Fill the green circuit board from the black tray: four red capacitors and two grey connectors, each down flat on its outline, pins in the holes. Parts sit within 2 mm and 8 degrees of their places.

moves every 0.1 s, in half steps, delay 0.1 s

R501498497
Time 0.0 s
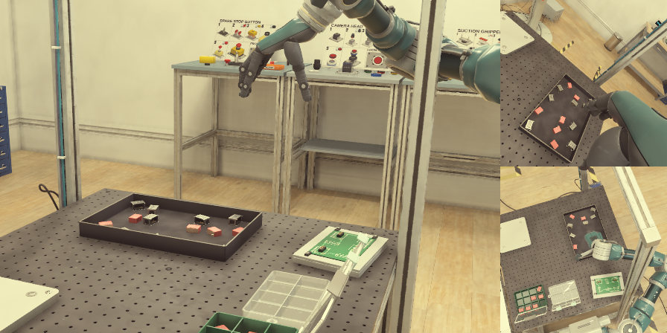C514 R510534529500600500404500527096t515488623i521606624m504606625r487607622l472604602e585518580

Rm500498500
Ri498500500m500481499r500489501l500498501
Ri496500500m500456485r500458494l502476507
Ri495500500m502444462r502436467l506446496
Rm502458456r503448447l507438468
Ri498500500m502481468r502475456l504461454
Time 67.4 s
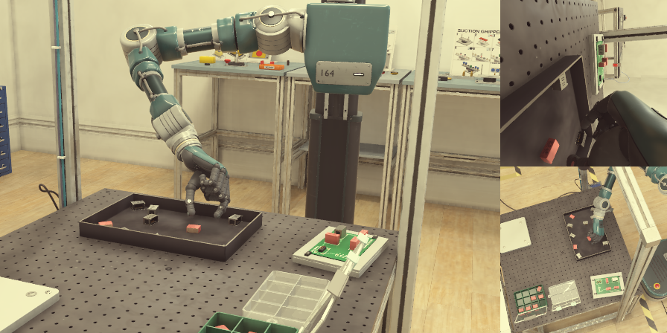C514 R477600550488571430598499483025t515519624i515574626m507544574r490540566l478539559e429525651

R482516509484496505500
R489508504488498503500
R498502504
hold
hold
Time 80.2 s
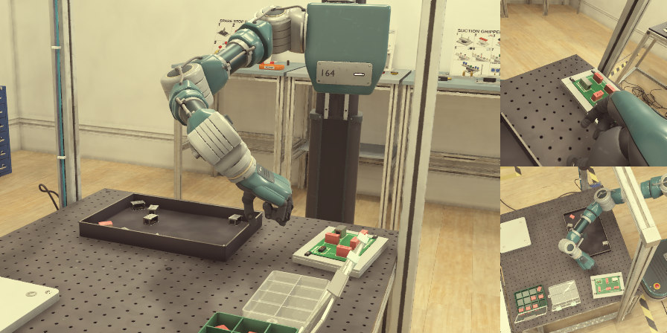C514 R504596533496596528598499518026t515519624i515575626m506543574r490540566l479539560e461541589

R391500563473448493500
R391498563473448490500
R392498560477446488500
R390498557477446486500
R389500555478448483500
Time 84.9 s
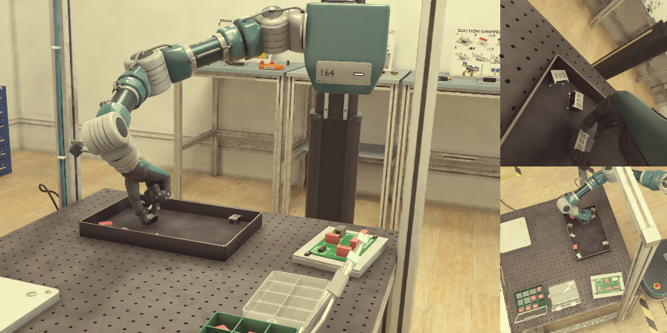C514 R447607561518598491545500589012t514527624i516564625m506544568r490540560l479540555e438537618

R502492503499510498500t506539482m500500497r500501497l500501498
R504488502500524500500
R507490503500542500500m500500497l500501498
R508494505500554500500
R505496504500562500500m500501498r499501499
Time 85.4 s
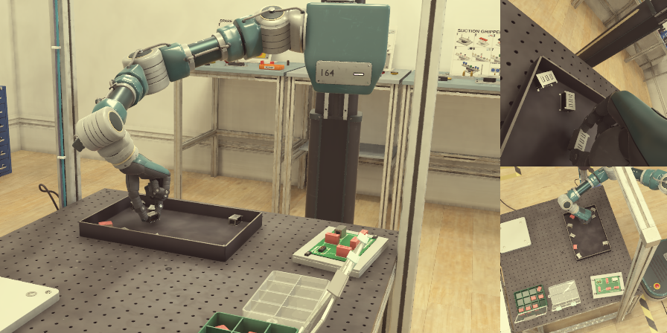C514 R448605561515598486569500572012t514528624i515564625m506544564r490541557l478541552e436536624

R505498504500564500500
R508498505500564500500e483482552
R508498505500566500500r500502499l500501499e482474555
R507500503498564501500
R507502503497560499500
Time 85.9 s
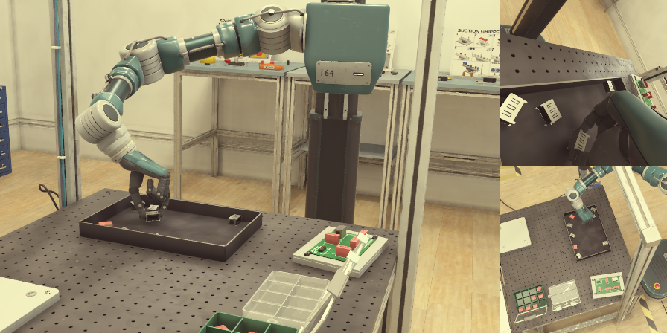C514 R449605562503598480598500519012t514528624i515564625m506545563r490543556l478542551e431531639

R507506503499548498500
R504508502500532500500
R503506501498516501500
hold
hold
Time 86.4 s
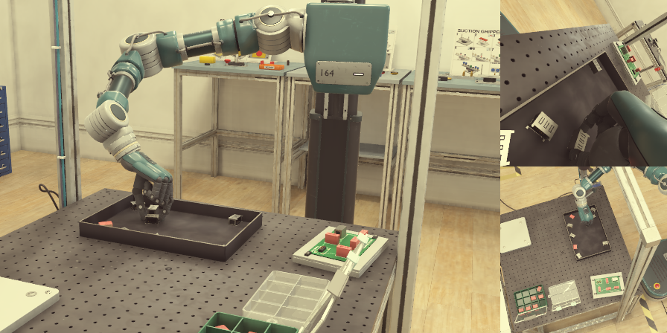C514 R449607562498598479600500493012t514528624i515564625m506545563r490543556l478542551e430529645

hold
Rt503521493i503480493
Rt500499500i500499500
Ri500501500
Rt499499500i500502500
Rt500499500i500502500
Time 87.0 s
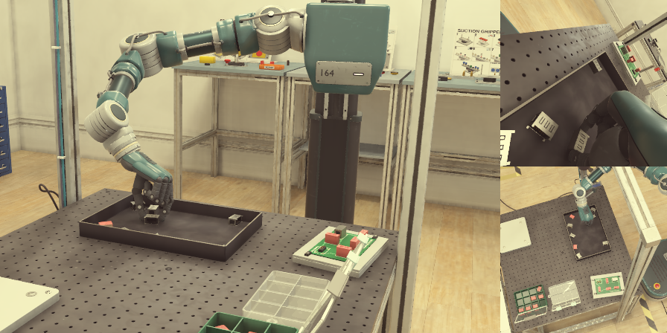C514 R449607562498598479600500493015t515525624i515566625m506545563r490543556l478542551e430529645

Rt500498500i500502500
Rt500492500i500508500m500499504r500499504l500498503
Ri500508500m500499507l500499503
Rt501495500i500506500m500498507r500498507l501498506
Rt501499500m500500506l501500504
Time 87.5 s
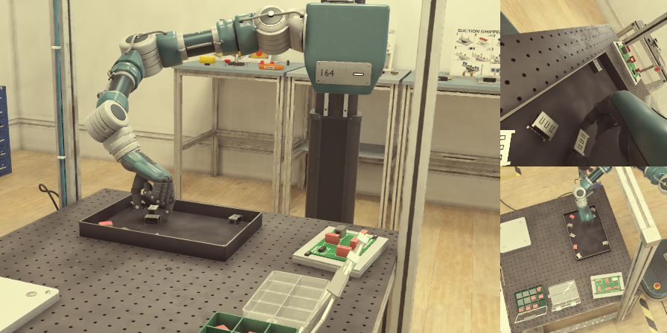C514 R449607562498598479600500493026t514518624i515575626m506543568r490542559l478541553e430529645

Rm500500505r500500504l500500503
Rr500500502l500500502
R502498503495500499500r500500502
R503498505484500500500
R502500508466500502500r500500502l500500501
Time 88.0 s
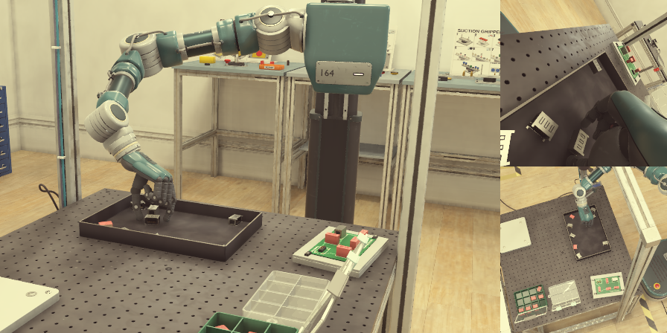C514 R449607562499597476600500493027t515518624i515576626m506543574r490541564l478540558e430527647

R503500510448500503500r500499501
R502500511448500503500
R500500507465500504500l501499501
R499502503479500503500
R501502502482500501500
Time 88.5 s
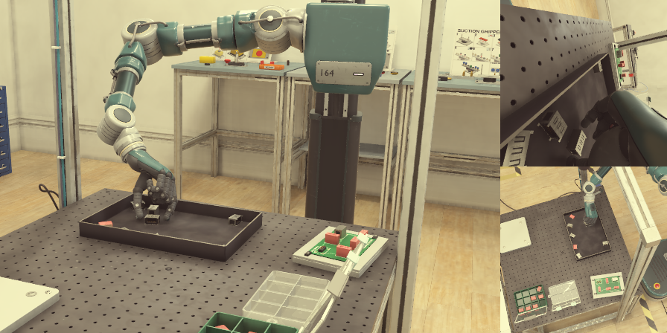C514 R449607563496583444600500493027t515518624i515576626m506543574r490540566l478540559e429521656

R502502503484500500500
R503500505484500500500
R505500504484500500500
R502502503482500501500e503506510
R504502500484500500500e505522520
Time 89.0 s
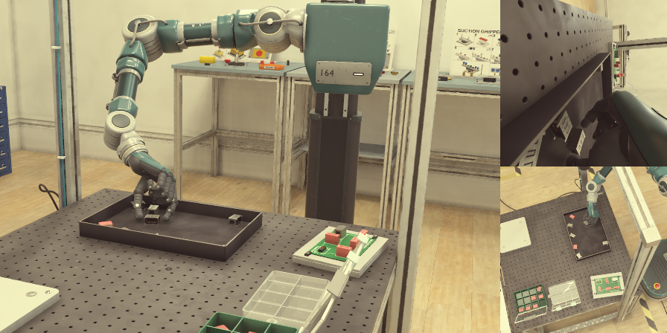C514 R449607563495572431600500493027t515518624i515576626m506543574r490540566l479539560e429520659

R505502501487500501500e508536525
R500500504488500503500e511536533
R499500505489500502500e511534531
R499500505489500502500
R499500503e508522516
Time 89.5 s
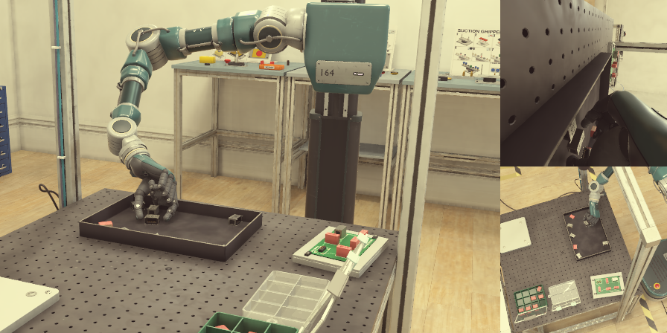C514 R449607563495563423600500493027t515518624i515576626m506543574r490540566l479539560e431527665

Re505518509
hold
hold
R503502501497502499500
R501504502t500503500i500497500
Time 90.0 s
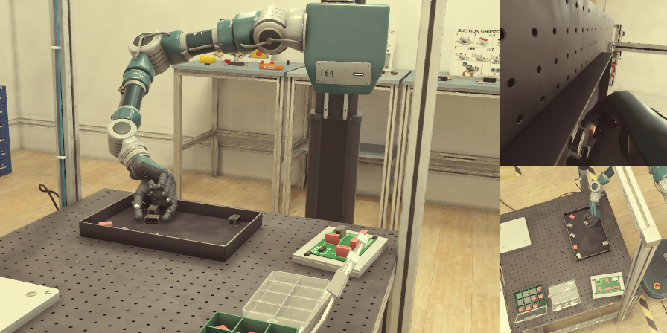C514 R449607563495562422600500493027t515518624i515576626m506543574r490540566l479539560e432529667

Rt500505500i500494500
Rt500505500
Rt500505500i500494500
Rt500504500i500494500
Rt500504500i500494500
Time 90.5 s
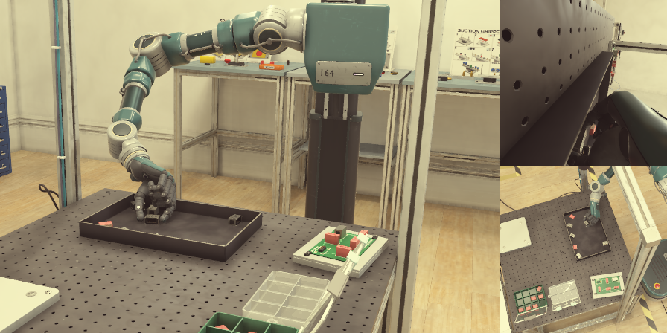C514 R448608563494561421600500492019t515523625i515570626m506543574r490540566l479539560e432530667

Rt500505500i500494500
Rt500506498i501493498
Rt502521493i504478492m500500498r500501498l500500498
Rt503535486i506466484m500500497r500500497
Rt505539483i507463481m500500497l501500497
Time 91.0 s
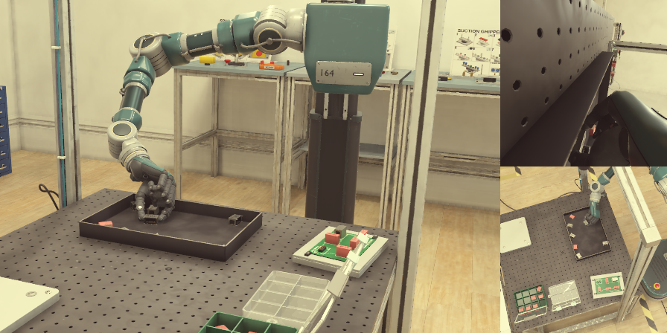C514 R448608563494561421600500492013t515526624i516565625m506543573r490540565l479539559e432530667

Rm500500497r500500497
Rt505539483m500500497r500500497l501501497
Ri507463481m500500497
Rm500500497r500500497l500500498
R504496500m500500497l500500498
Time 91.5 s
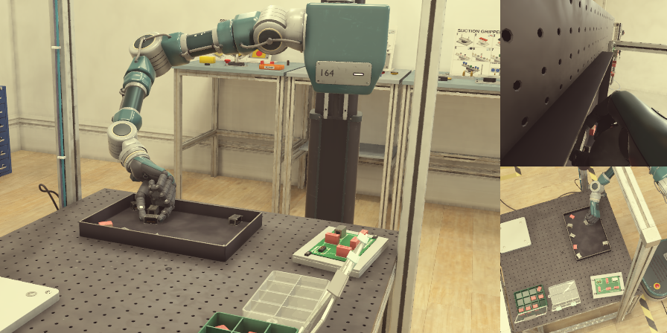C514 R448608563494561421600500492012t515527624i515564625m507543568r490540561l479540555e432530667

R516486495507508500500e497488499
R526474489513516499500m500500497r500501498l500501498e492470495
R531470486513518499500e490464487
R531474486512516497500e490466480
R532474488514516496500m500501499r499501499l500501499e491464477
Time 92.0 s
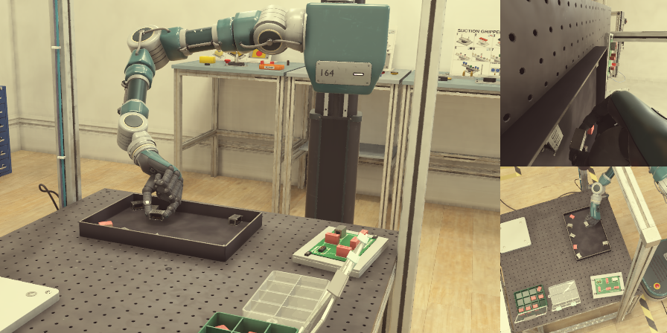C514 R453603561487568428598500482012t515527624i516564625m507543564r490541558l479541552e430523664

R531474489514518496500e494470478
R531476489512518497500
R529480487512516497500m500501499r500501499
R528484485511516496500
R528490485512516493500
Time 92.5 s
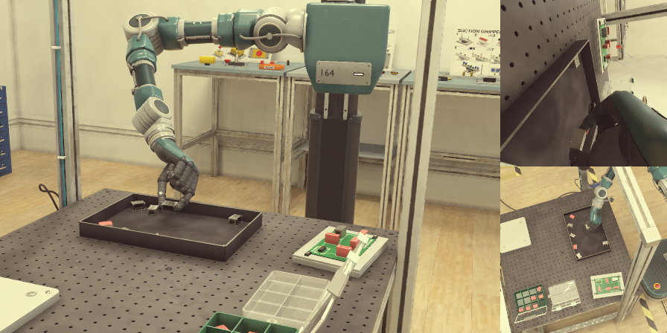C514 R461598558478577439594500467012t515527624i516564625m507545563r490542557l478541551e429518660

R529492487512516493500
R528492488511516496500
R528492488511516496500
R535492484515522493500
R554494473522534487500e516582469
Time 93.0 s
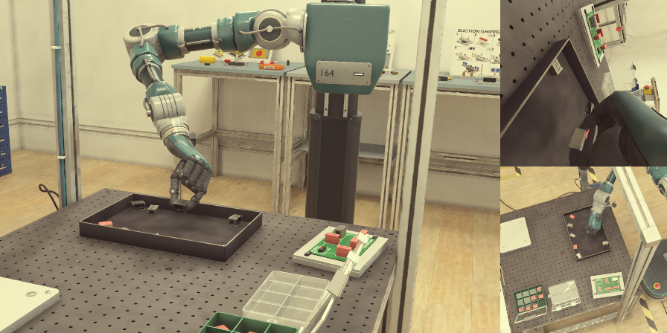C514 R467596554475584452588500453012t515527624i516564625m507545563r490542556l478541551e430529658

R568494462527546479500
R575494457529550475500
R573494458527550472500
R572496461525548471500
R571498462521548469500
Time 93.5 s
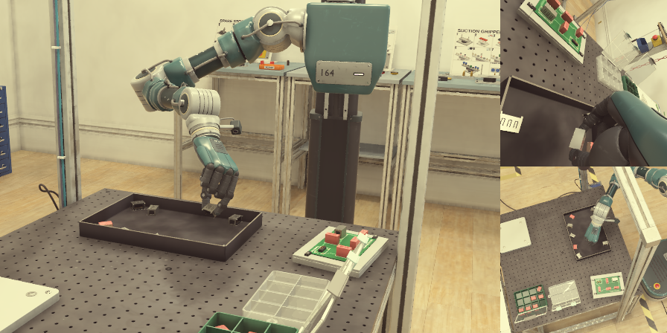C514 R486596544482597485560499420012t515527624i516564625m507545563r490542556l478541551e442556640

R569500463517550466500t506538482r500501499
R570500465516550465500
R570500465511548463500
R568500466508548463500
R569500468505548462500
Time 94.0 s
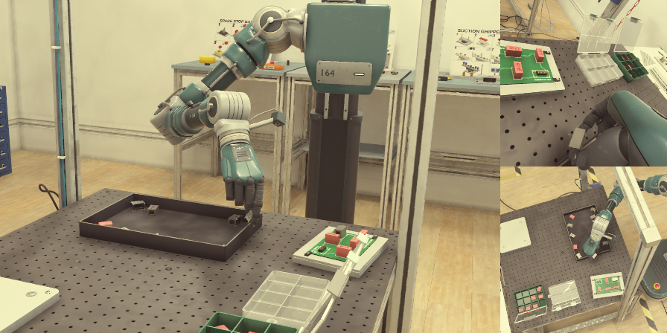C514 R506596535513599502518499402012t516528624i516565625m507545563r490543556l478541551e458572627

R570502469501548462500
R570502469496550463500
R570502469492550463500
R570508472490548464500
R563514476489542469500
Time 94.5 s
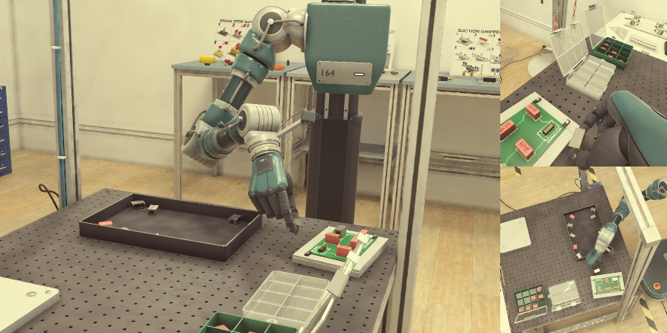C514 R526596525546588486472500404012t517528624i516565625m507545563r490543556l478541551e480586626

R548518483489530478500
R530516491492520486500
R513508499
R505502501
R503500501500500500500
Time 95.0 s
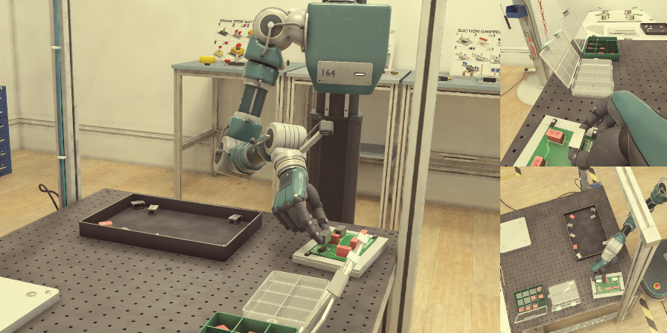C514 R535599521554579470452500412012t517528624i516565625m507545563r490543556l478541551e491591630

hold
R501502502
R499508503497498499500
R499514503t503537483
R498514501
R500510500
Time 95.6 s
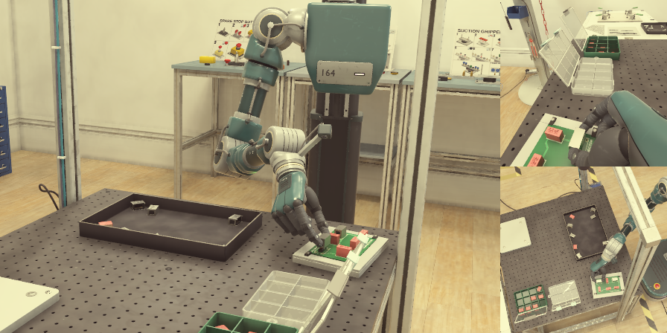C514 R534601521555578470453499412012t517528624i516565625m507545563r490543556l478541551e491591631

R503508501
R504506502
R503506501
R503504501500500500500
hold
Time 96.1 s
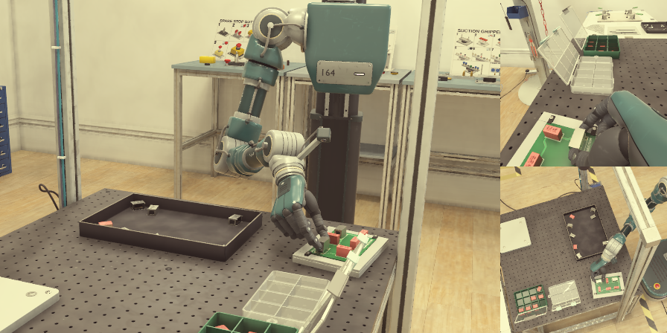C514 R534603521555578470453499412012t516528624i516565625m507545563r490543556l478541551e491591632

R504504502
R505502504
R502502503
hold
R500500500
hold
